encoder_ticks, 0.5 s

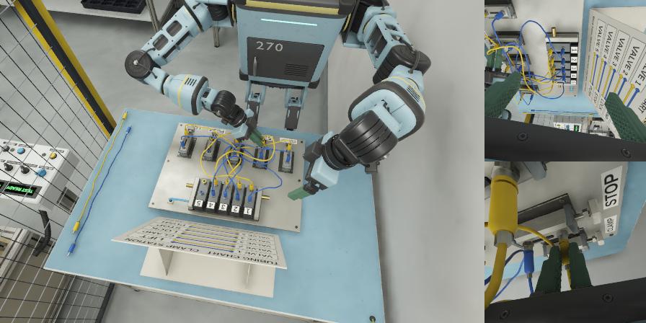R joints 73 46 -88 125 59 -42 -1, 350 -37 78, 12 68 -73, -98 18 0, 11. L joints 116 10 -81 40 109 -96 -70, 618 74 342, -9 -37 -93, 97 -25 1, 110. Torso joints 476. Base. Camera 943 -26 911, -51 -7 -86, -15 99 1
2880,2577,1048,3469,2716,1575,2040,11,3366,2159,1123,2505,3290,959,1247,110,476,0,0,2048

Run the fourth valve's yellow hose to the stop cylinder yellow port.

2882,2575,1050,3466,2721,1571,2036,0,3369,2155,1123,2497,3290,957,1244,110,475,0,0,2048
